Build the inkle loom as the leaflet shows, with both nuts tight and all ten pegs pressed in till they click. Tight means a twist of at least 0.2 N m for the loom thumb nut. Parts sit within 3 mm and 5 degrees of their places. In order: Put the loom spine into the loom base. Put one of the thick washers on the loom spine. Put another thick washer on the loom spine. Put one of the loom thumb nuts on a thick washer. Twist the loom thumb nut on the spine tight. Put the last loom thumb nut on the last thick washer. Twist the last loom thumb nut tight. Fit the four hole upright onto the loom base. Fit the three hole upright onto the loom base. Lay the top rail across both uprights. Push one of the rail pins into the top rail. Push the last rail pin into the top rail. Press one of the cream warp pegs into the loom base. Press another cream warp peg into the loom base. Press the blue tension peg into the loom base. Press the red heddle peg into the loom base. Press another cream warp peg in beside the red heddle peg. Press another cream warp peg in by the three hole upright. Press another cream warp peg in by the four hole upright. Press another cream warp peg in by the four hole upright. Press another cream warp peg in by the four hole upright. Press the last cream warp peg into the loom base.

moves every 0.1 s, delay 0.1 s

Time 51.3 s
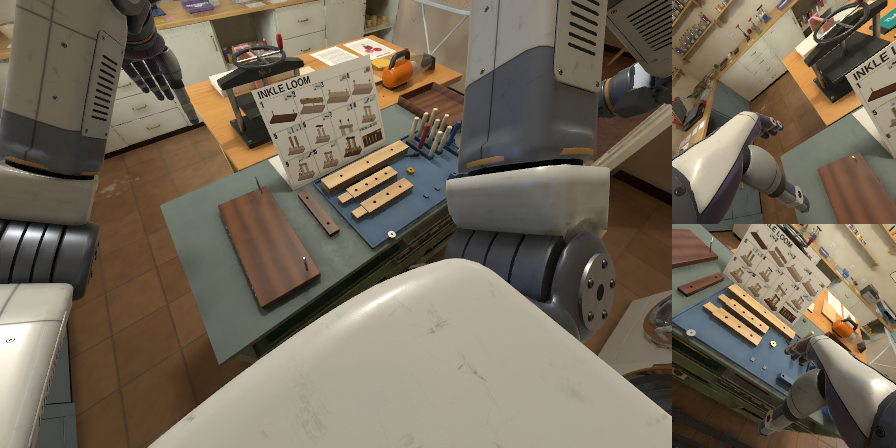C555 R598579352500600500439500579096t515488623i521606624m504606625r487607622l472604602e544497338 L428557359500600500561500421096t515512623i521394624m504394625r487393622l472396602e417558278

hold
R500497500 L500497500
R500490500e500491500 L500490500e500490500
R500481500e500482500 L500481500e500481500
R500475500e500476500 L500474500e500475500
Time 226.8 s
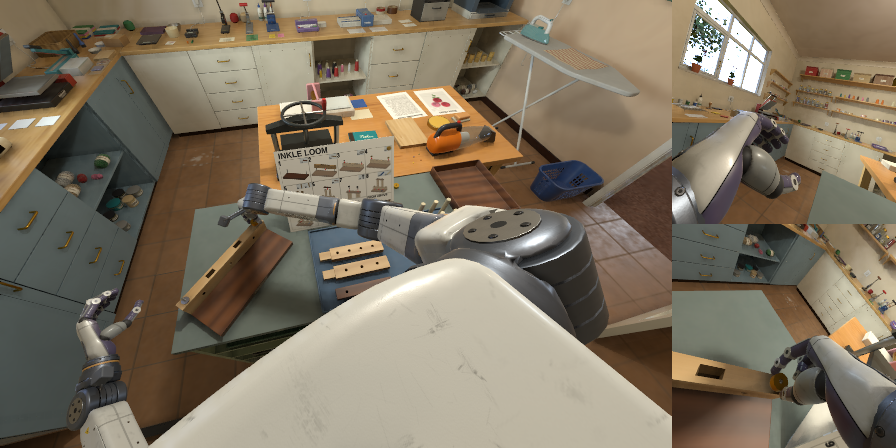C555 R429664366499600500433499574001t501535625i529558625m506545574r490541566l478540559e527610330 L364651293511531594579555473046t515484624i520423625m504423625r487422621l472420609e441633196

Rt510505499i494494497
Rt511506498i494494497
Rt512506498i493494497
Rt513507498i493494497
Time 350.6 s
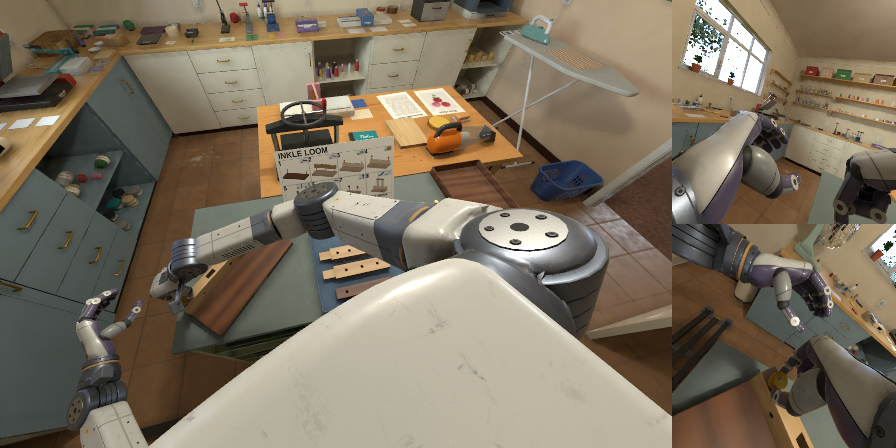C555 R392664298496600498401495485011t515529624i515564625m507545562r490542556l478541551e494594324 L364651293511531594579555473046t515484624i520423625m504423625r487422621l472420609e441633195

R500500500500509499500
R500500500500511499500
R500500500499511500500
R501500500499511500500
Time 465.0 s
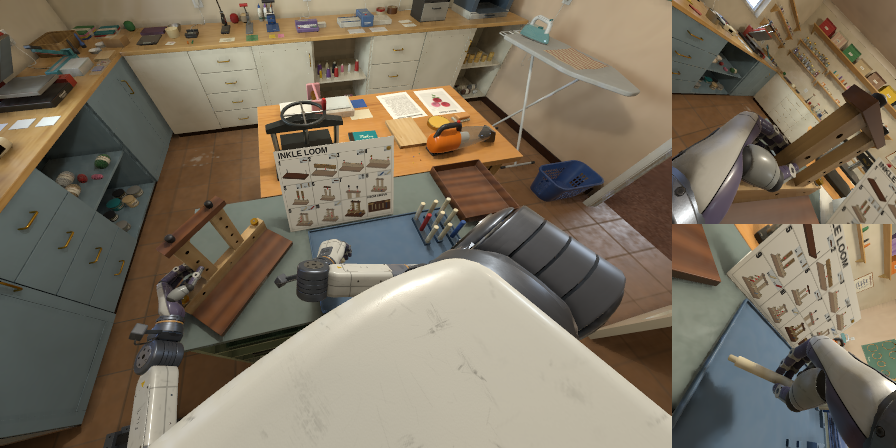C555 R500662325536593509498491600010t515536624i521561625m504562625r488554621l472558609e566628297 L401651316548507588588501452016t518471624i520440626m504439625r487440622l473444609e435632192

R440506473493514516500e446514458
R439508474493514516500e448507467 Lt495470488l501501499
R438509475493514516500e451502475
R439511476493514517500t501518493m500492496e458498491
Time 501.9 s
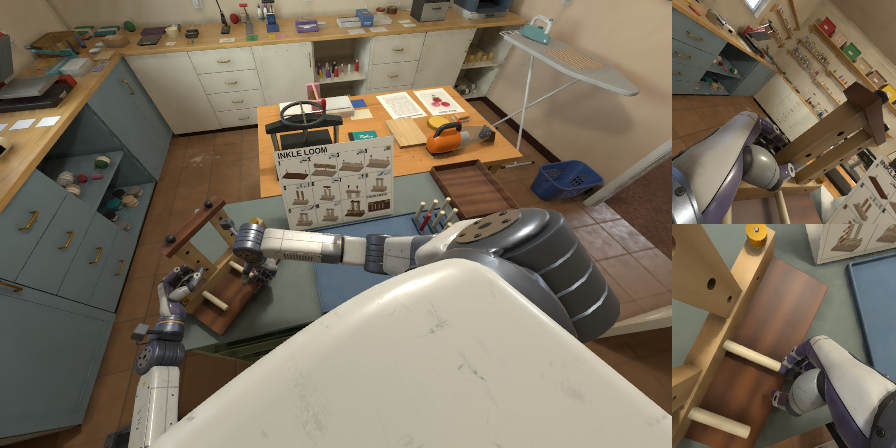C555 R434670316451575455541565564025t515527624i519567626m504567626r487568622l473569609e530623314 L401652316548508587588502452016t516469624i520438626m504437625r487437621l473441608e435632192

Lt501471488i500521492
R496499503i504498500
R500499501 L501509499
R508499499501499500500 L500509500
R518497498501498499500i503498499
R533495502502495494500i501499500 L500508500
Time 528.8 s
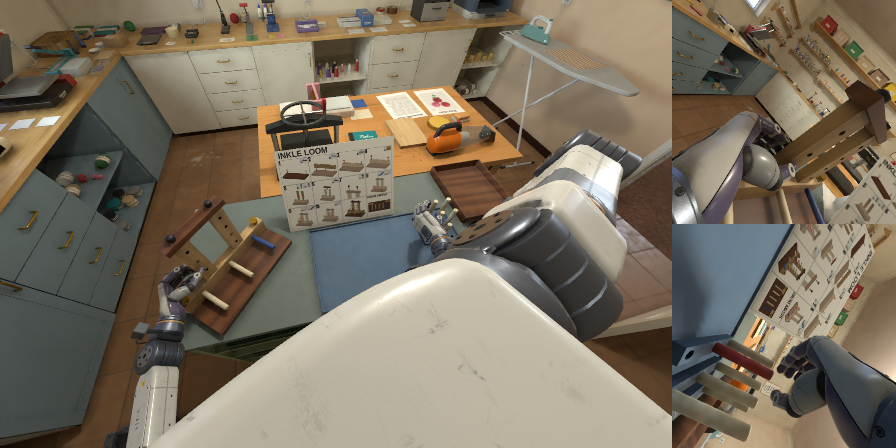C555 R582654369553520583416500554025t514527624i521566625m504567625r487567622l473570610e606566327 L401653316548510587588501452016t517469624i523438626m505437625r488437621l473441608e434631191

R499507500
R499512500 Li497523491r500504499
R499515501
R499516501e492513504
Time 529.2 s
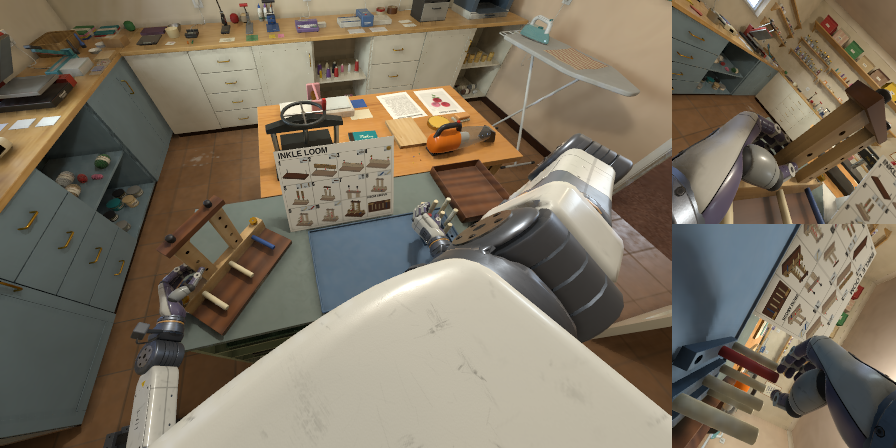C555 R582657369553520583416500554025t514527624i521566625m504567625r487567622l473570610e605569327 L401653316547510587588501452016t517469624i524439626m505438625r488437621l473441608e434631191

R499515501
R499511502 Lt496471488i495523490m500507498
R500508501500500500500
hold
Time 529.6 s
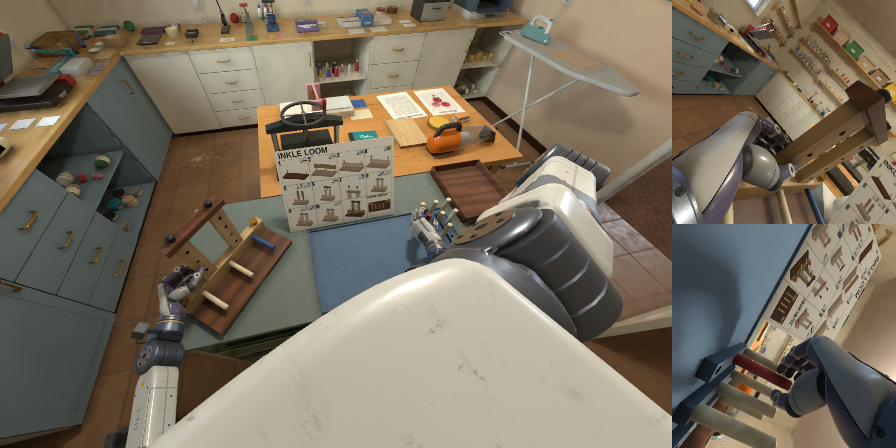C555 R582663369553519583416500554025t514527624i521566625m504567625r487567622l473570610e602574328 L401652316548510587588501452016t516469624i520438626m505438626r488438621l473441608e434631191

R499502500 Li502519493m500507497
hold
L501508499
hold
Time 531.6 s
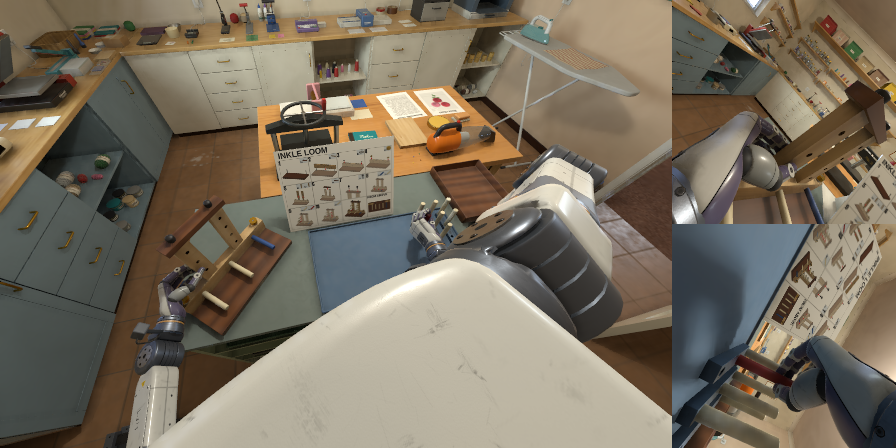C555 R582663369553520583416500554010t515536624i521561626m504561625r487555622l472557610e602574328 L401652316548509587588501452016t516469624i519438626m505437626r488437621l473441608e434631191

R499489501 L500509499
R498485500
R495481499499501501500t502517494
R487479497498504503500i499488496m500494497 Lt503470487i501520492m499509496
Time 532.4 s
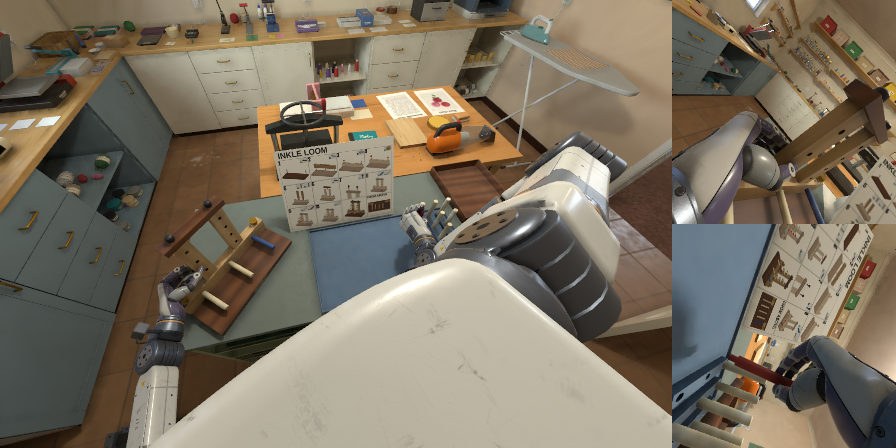C555 R568653363560535572425494566010t515536624i521561626m504561625r487555622l472557610e604568328 L401653316547510587588501452016t517469624i519438626m504438625r488438621l473441608e434631191

R436500476488520518500t502517494e471532514
R438499477488519518500e467532514 Lt500471488
R437499478488519518500e463534512
R437500479488520518500e461536509
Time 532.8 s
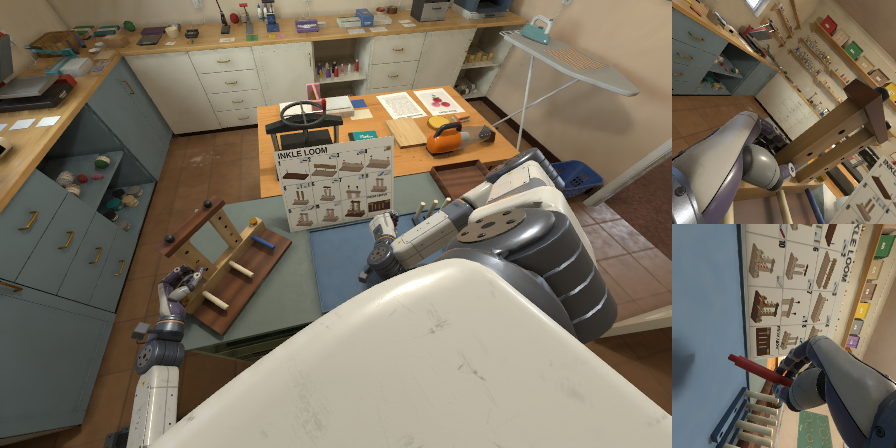C555 R544654352564561547448491585010t515536624i521561626m504561625r487555622l472557610e593581333 L401653316547510587588502452016t517469624i519438626m504438625r488438621l473441608e434631191

R436501479488520519500e458536506
R438501478488519518500e456531505
R447501480489517516500e453510517
R456500483491514513500e454495523
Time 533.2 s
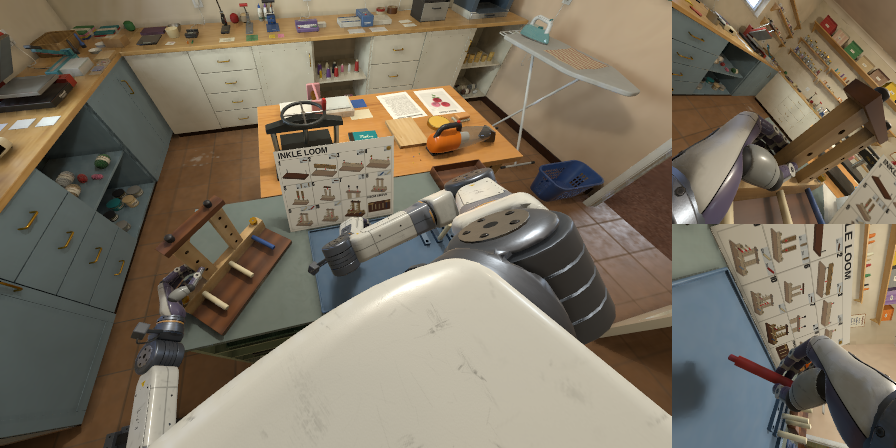C555 R518655341555582518474496597010t515536624i521561626m504561625r487555622l472557610e577594336 L401653316547510587588501452016t517469624i519438626m504438625r488438621l473441608e434632191

R461499486492513512500e462495517
R456500483491515514500e467507505
R448501479489518517500e468517496 Lt499471488
R443501477488519518500e467522491
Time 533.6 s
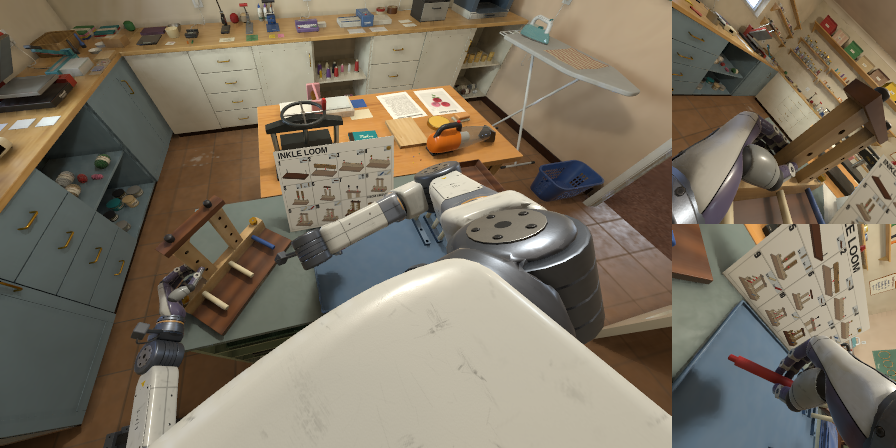C555 R504655335542591500491504600010t515536624i521561626m504561625r487555622l472557610e560595342 L401653316547510587588502452016t517469624i519438626m504438625r488438621l473441608e434631191

R442502476487520518500e469523488
R442502477488520518500e470523486
R443502478488519519500e472521484
R442502478488519519500e473521482
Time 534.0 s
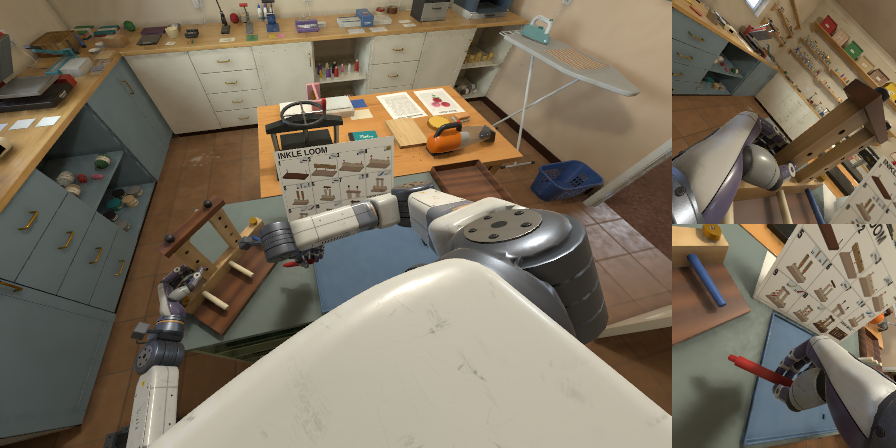C555 R480656324515596476516521596010t515536624i521561626m504561625r487555622l472557610e547604337 L401653316547510587588501452016t517469624i519438626m504438625r488438621l473441608e434631191

R441502478488520519500e474520480
R441503477488520519500e474520477 Lt498471488
R441504477488519519500e475519476
R444506477489519518500t502516494e478519474
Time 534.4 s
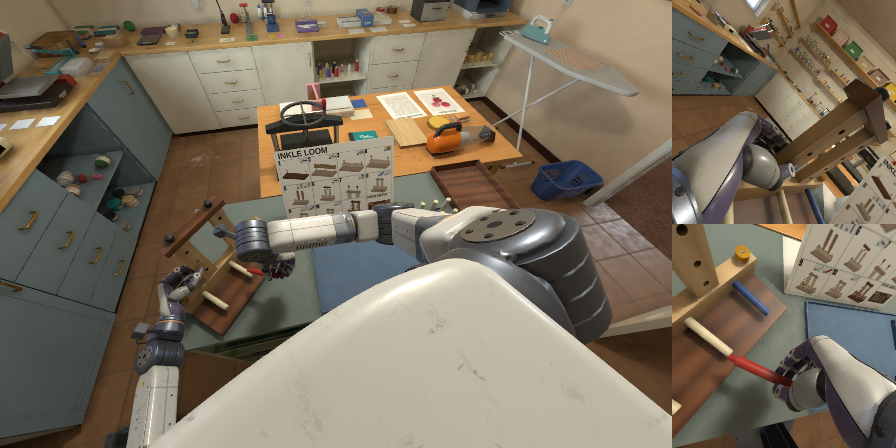C555 R452657312478589459534546582010t515536624i521561626m504561625r487555622l472557610e536612329 L401653316548510587588501452016t517469624i519438626m504438625r488438621l473441608e434631191

R449506480490518517500e480516475
R458504489493512512500
R468502499496506507500
R478501506499502503500
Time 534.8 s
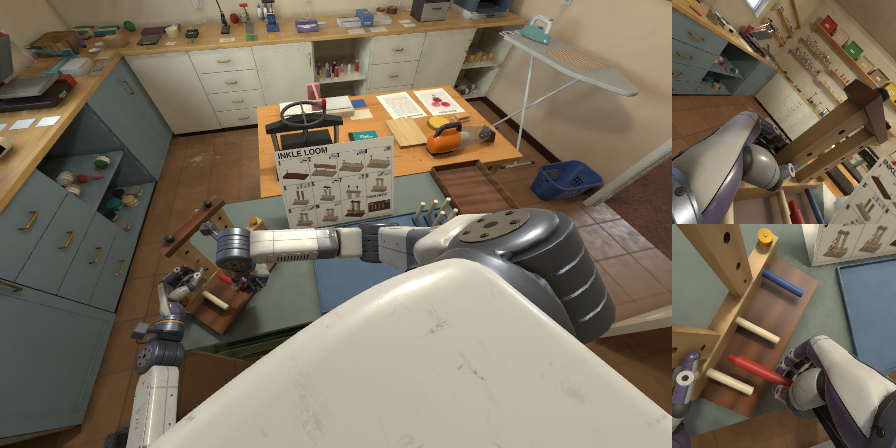C555 R432658305453576456539563567010t515536624i521561626m504561625r487555622l472557610e527618320 L401653316548510587588501452016t517469624i519438626m504438625r488438621l473441608e434631192

R485501507500501501500
R492501505
Lt497471488
hold
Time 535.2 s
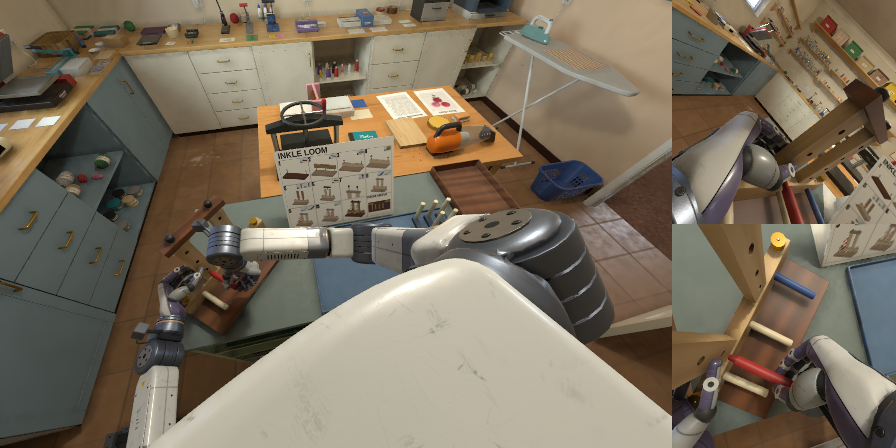C555 R427658307451575456539564566010t515536624i521561626m504561625r487555622l472557610e522617319 L401653316548510587588501452016t517469624i519438626m504438625r488438621l473441608e434631191

hold
hold
hold
R499501500
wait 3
R497501501500500501500
R496501502501500502500
R496501503 Lt496471487m501509496
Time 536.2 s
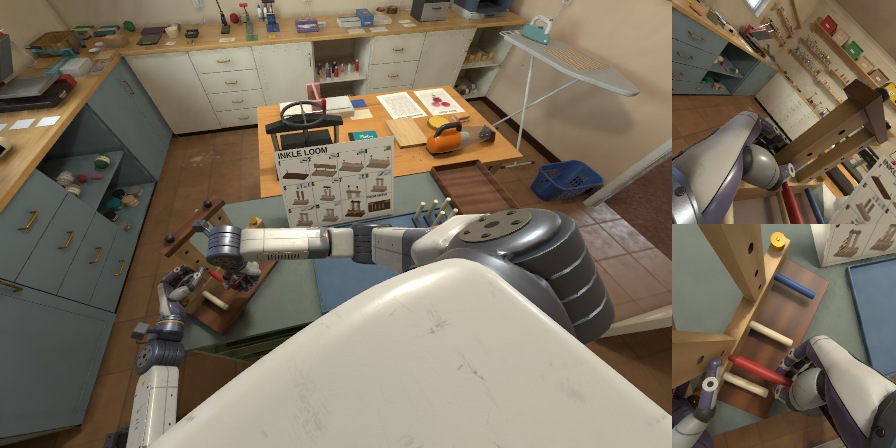C555 R427658307450575456538564567010t515536624i521561626m504561625r487555622l472557610e522617319 L401653316548510587588501452016t516469624i519438626m504438625r488438621l473441608e434631191

hold
R497500502500500501500
R496500502
R496500502
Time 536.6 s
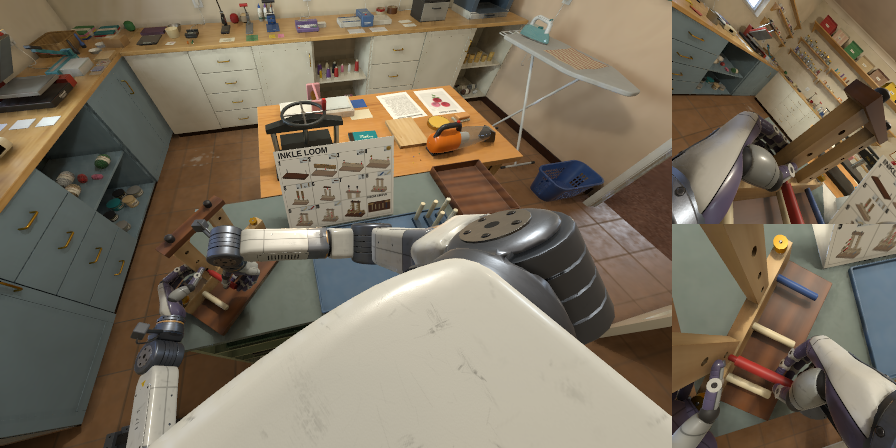C555 R426658308449575457537564567010t515536624i521561626m504561625r487555622l472557610e522617319 L401653316548510587588501452016t516469624i519438626m505438625r488438621l473441608e434631191

R495500503
R495500503
R495500503
hold
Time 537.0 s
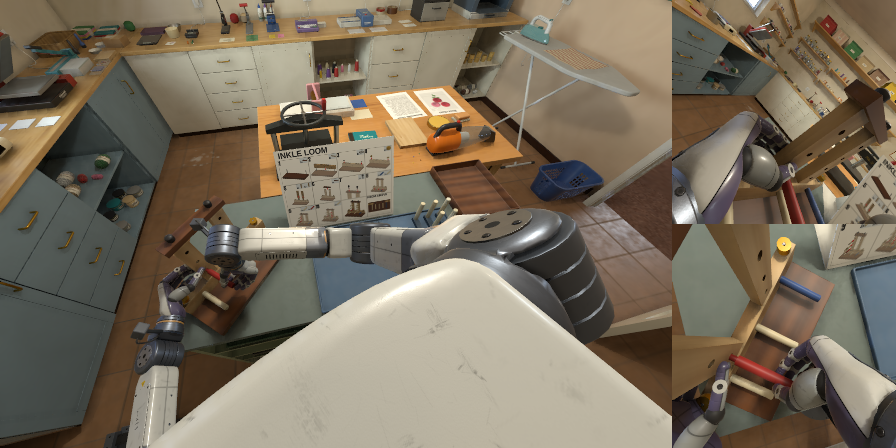C555 R424658308449574457537564567010t515536624i521561626m504561625r487555622l472557610e521617319 L401653316548510587588501452016t516469624i519438626m505438625r488438621l473441608e434631191

hold
hold
R497501502500499500500
R496501503
R495501504
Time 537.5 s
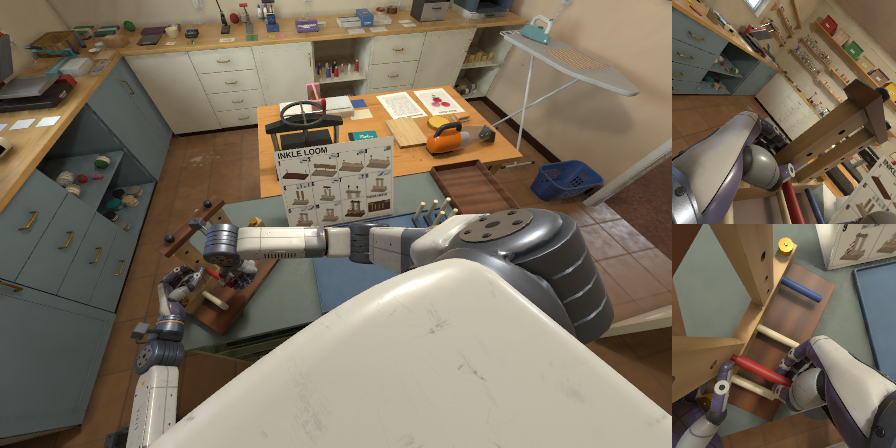C555 R424658309449574457536564568010t515536624i521561626m503561625r487555622l472557610e520617319 L401653316548510587588501452016t516469624i519438626m505438625r488438621l473441608e434631191

R494500504
hold
hold
hold
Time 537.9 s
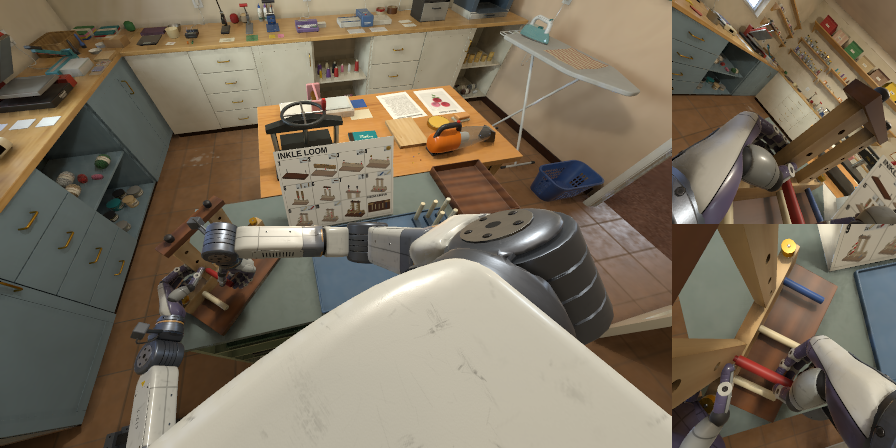C555 R423658309449574456536564568011t515535624i521561626m504561625r487555622l472557610e519616319 L401653316547510587588501452016t516469624i519438626m505438625r488438621l473441608e434631192

R497501502t501508498i499494498m501497499 Lt495471488m501509497
Rt499500500i500499500m500499500
Rt500498500i500502500m500502500r500502500l500502500
Rt500496500i501504500m500504500r500504500l500505500
Rt501493500i500506500m500507500r499514501l500511500
Ri500505499r500514500 Lm500508497
Ri500504499r500512499l500507500
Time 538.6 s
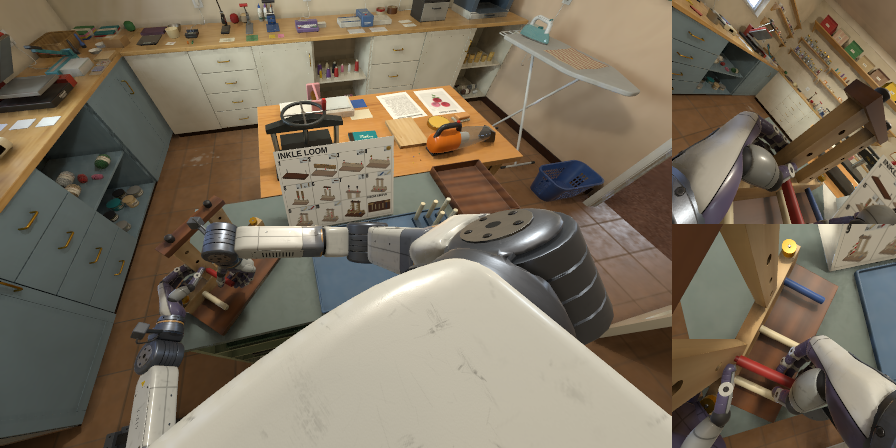C555 R422658309449574457536564568022t515530624i521567626m504567626r486563622l472565610e519616319 L401653316548510587588501452016t516469624i519438626m506438626r488438621l473441608e434631191

Ri500500499m500499499r501504499
R502501499i500499500r501499500
R508501497
R515501494
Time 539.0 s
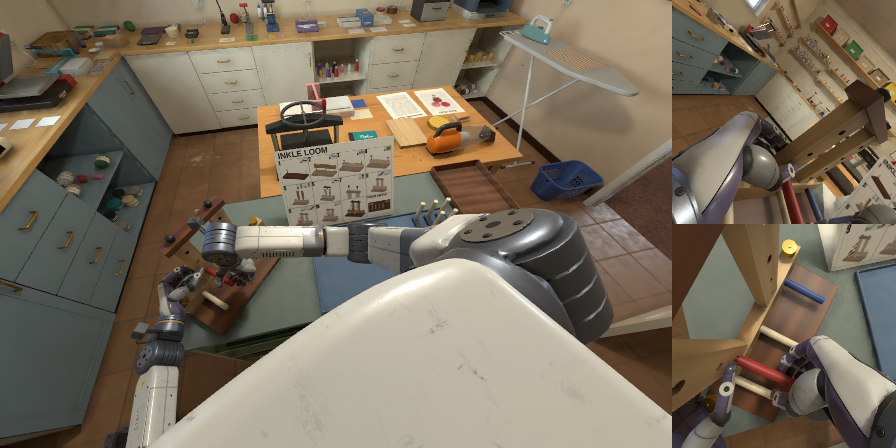C555 R423658309449574457536564568025t515527624i521567625m504567625r487569622l472569610e520617319 L401653316548510587588501452016t516469624i519438626m506438626r488438621l473441608e434631191

R519501490r500499500
R517500488e515504501
R510498488
R502495490
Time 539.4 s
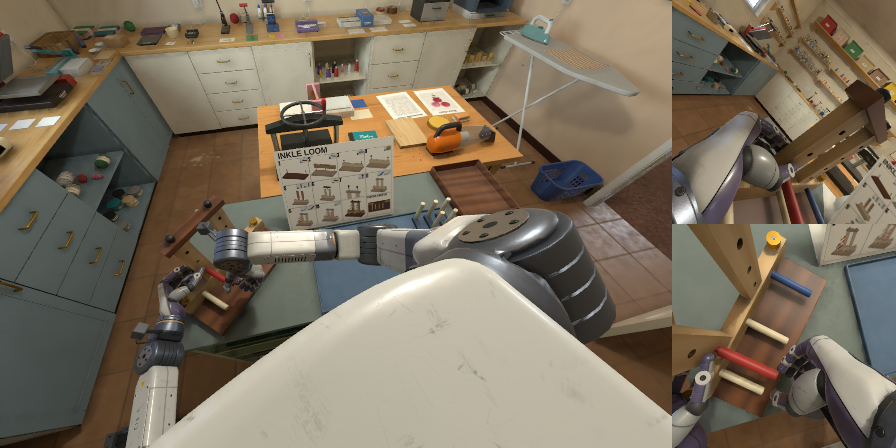C555 R430657305449574457536564568025t515527624i521567625m504567625r488568622l472569610e526618319 L401653316548510587588501452016t516469624i519438626m506438626r488438621l473441608e433631191

R497494491
R496495494
R497497497
hold
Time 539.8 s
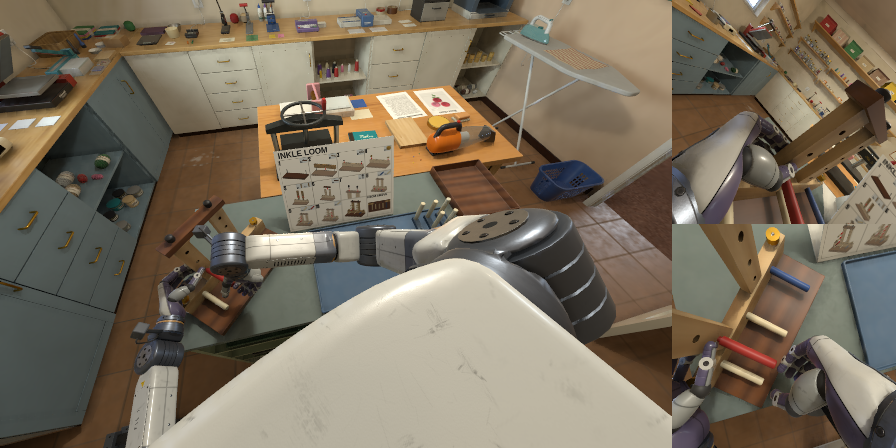C555 R430655302449574457536564568025t515527624i521567625m504567625r488568622l472569610e525619318 L401652316548510587588501452016t516469624i519438626m506438626r488438621l473441608e434631191

hold
hold
R498502504
R497503506
R495502507 L501508499
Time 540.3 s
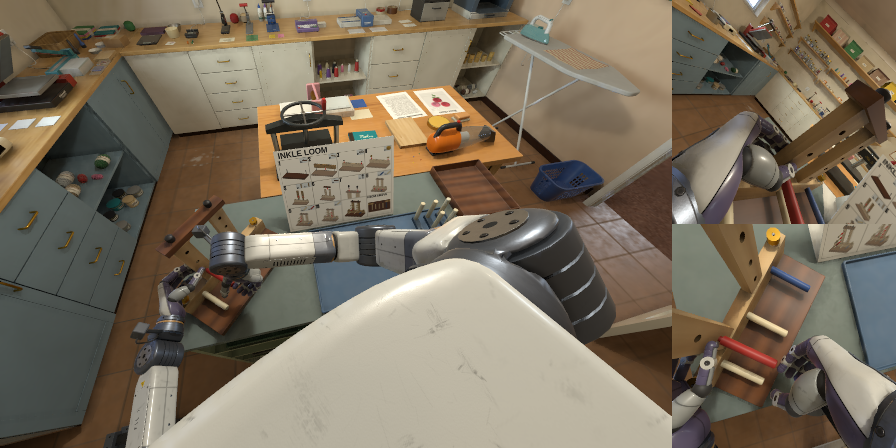C555 R430655302449574457536564568025t515527624i521567625m504567625r488568622l472569610e525619318 L401652316548510587588501452016t516469624i519438626m506438626r488438621l473441608e434631191

R493499505
R492497505 L502508498
R490497506 L503508498
R490497507 L504509498
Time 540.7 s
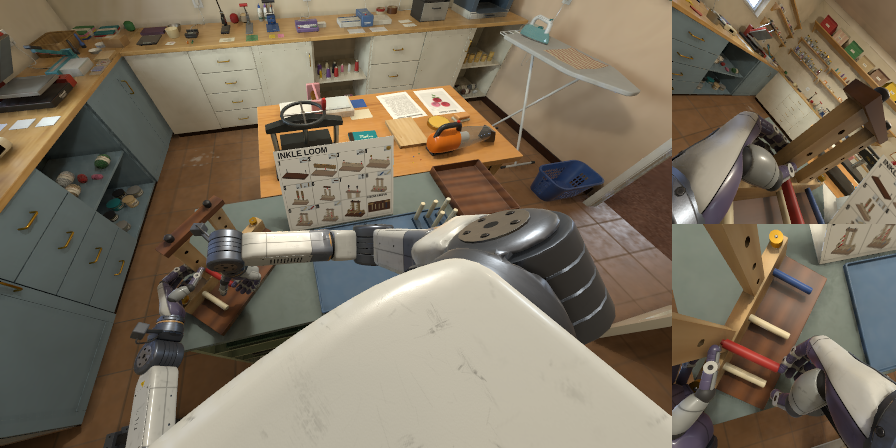C555 R428655303450575456537564567025t515527624i520567625m504567625r488568622l472569610e523618318 L401652316547510587588501452016t516468624i519437626m506437626r488437622l473441608e433631191

R489497506
Ri502499501 L504509498t503471488m499510496
R493498504i503499501
hold
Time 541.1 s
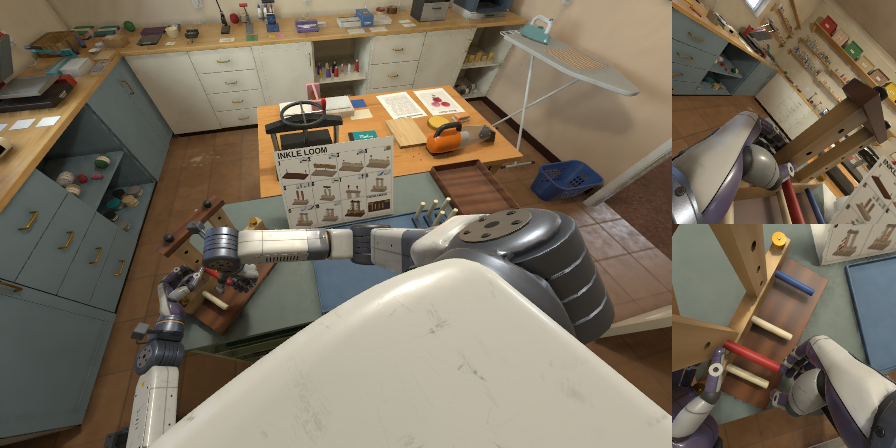C555 R427654304450575456537564567025t515527624i519567625m504567625r488568622l472569610e521618318 L401653316547510587588502452016t516467624i519437626m505436626r488437622l473441608e434631191

hold
Ri504500500
hold
R497499502i504500500
R503499500502499502500 L503509499
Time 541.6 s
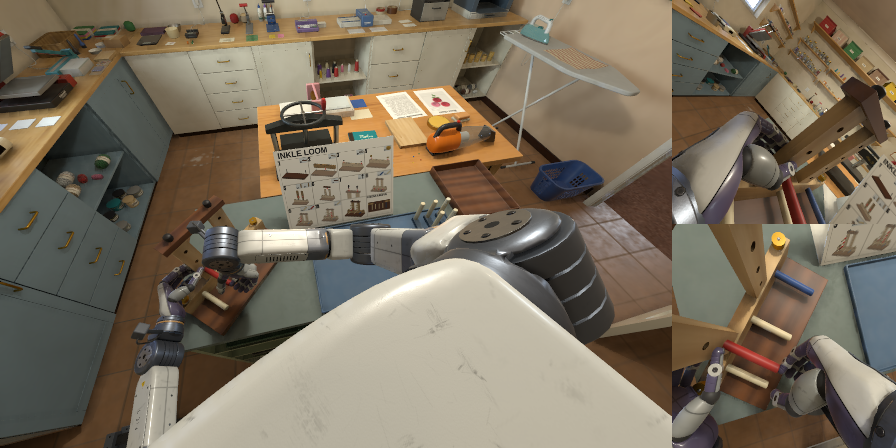C555 R427654304450575456537564567024t515527624i519566625m504567625r488568622l472569610e521617318 L401653316547510588588502452016t517467624i519436626m505436626r488436622l473441608e434632191

R512499500502498500500i504500500 L502509499
R523500502503495497500 L501508499
R538500512506490491500i500501500e522492518
R548500523510485486500i498501500e524485526
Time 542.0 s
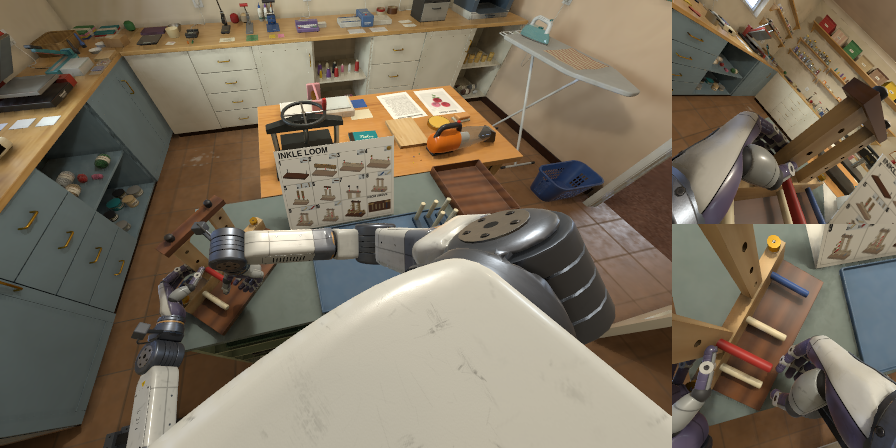C555 R431654304451576457536563569024t515527624i523566625m504567625r488568622l472569610e526618319 L401653316548510587588502452016t517468624i520437626m505437626r488437622l473441608e434631191

R552499530511482483500e524481528 L500508500
R554500530512481481500i498500500e525480526
R555499529511481481500e526479525
R556499531512481481500e529478523
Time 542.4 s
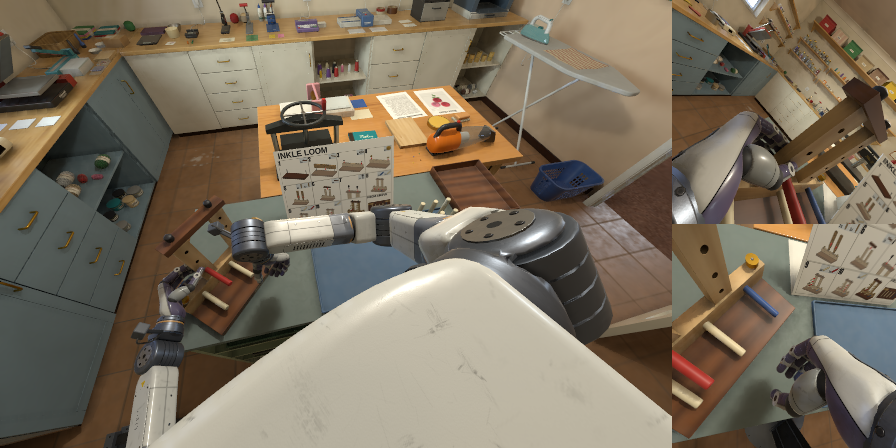C555 R450654312475588460531546583025t515527624i522567625m504567625r488568622l472569610e536611330 L401653316548510587588502452016t517468624i520437626m505437626r488437622l473441608e434631191

R556500532512482482500e530478521
R555501532512482482500e531477518
R554501532511482481500e531476516
R555500531511481481500e532475513
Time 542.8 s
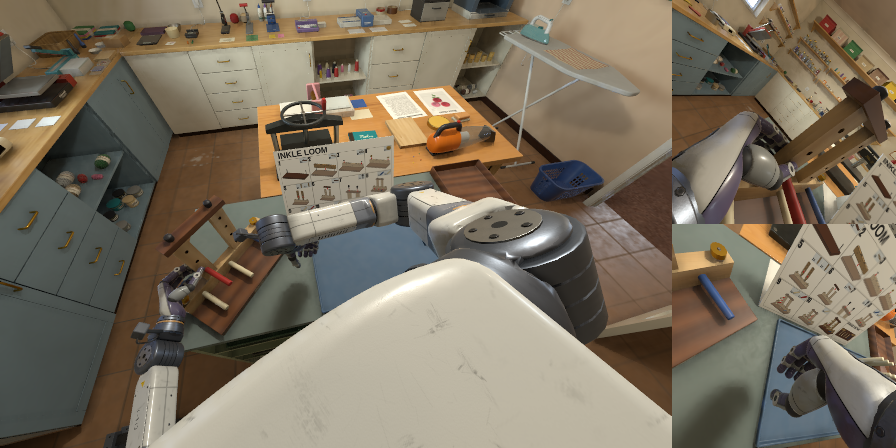C555 R474654325507596474517525595025t515527624i521567625m504567625r488568622l472569610e548602338 L401653316548510587588502452016t517468624i520437626m505437626r488437622l473441608e434631191

R554500529512481481500e533476511
R555501528512482482500e534477508
R554502528512482482500e534477505
R554503529511482482500e535476502
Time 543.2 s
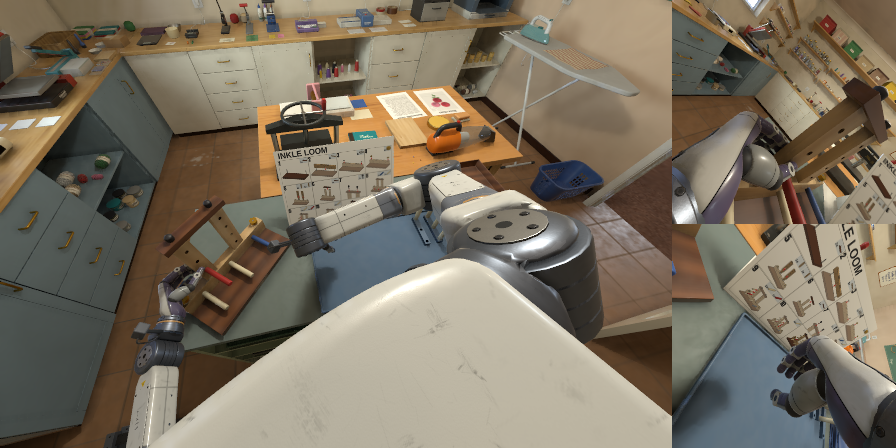C555 R501654340539592499492505600025t515527624i521567625m504567625r488568622l472569610e561593343 L401653316548510587588502452016t517468624i520437626m505437626r488437622l473441608e434631191

R554503530511482481500
R555504530512482482500
R556503530512481482500
R556502529512481482500
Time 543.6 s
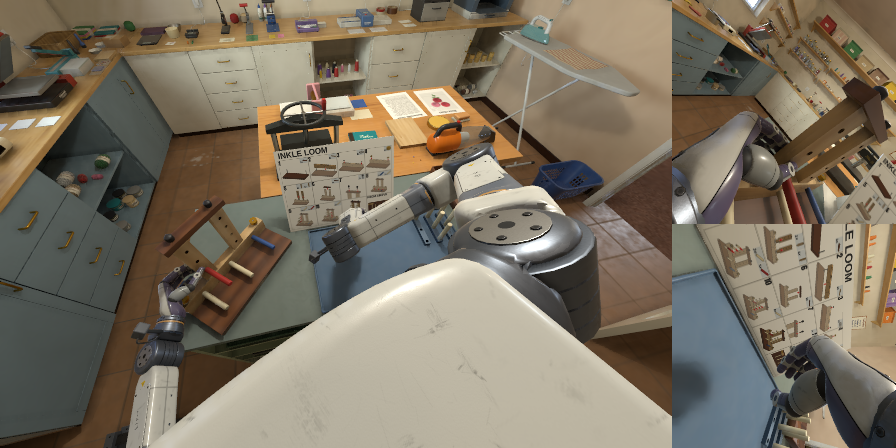C555 R524654352557578525467494594025t515527624i521567625m504567625r488568622l472569610e576583343 L401653316548510587588502452016t517468624i520437626m505437626r488437622l473441608e434631191

R557501529512482482500e536475489
R558502528512482482500e533476487
R559503529512482482500e531476486
R558504528511481482500
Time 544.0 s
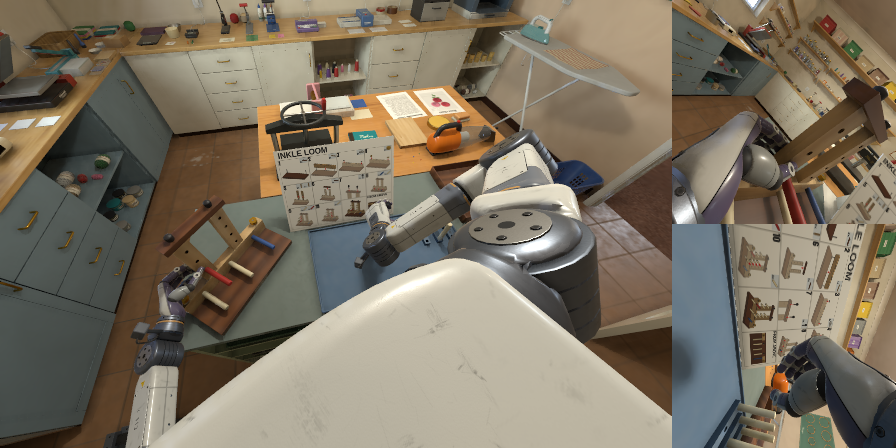C555 R544654363564559549445491583025t515527624i521567625m504567625r488568622l472569610e590574338 L401653316548510587588502452016t517468624i520437626m505437626r488437622l473441608e433631191

R557504529511481482500
R555503528511482483500
R545502524510485486500
R531502518507489490500
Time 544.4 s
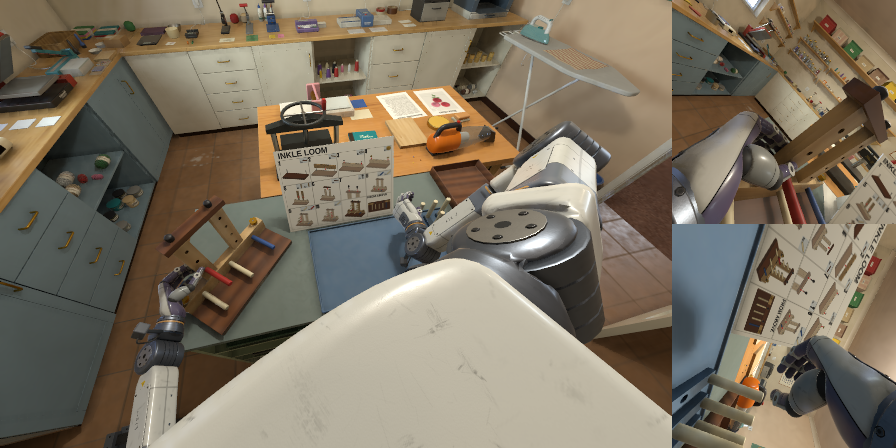C555 R571654377558530576422496562025t515527624i521567625m504567625r488568622l472569610e600566333 L401653316548510587588502452016t517468624i520437626m505437626r488437622l473441608e434631192

R516501511
R505500505
R499500501500500500500
hold
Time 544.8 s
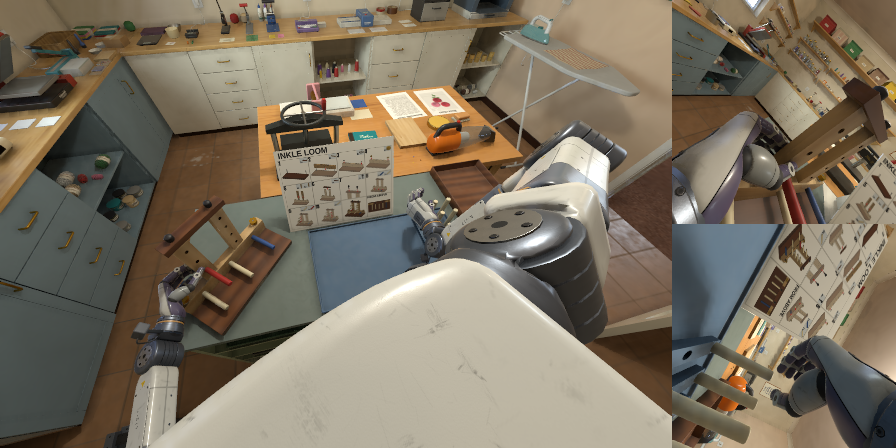C555 R579654382553520583416500554025t515527624i521567625m504567625r488568622l472569610e602565331 L401653316548510587588502452016t517468624i520437626m505437626r488437622l473441608e434631191

hold
hold
R499504501
R498507500
R498512500
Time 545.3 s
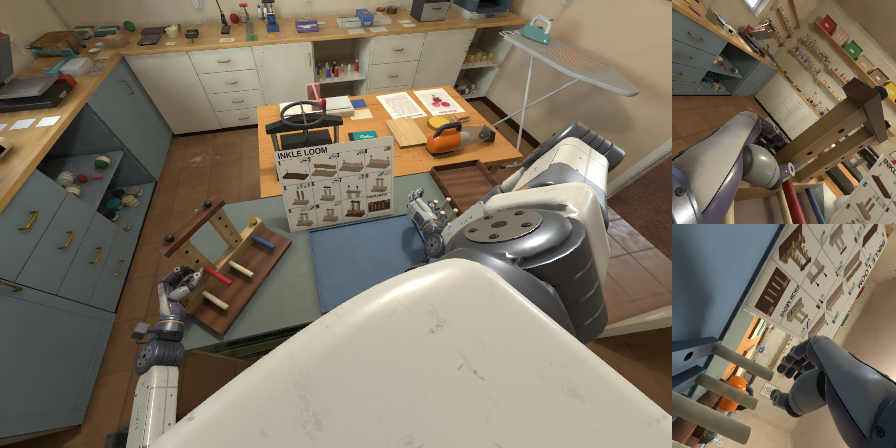C555 R579655382553520583416500554025t515527624i521567625m504567625r488568622l472569610e602566331 L401653316548510587588502452016t517468624i520437626m505437626r488437622l473441608e434631192

R498515499
R499517500
R499515500
R499512500
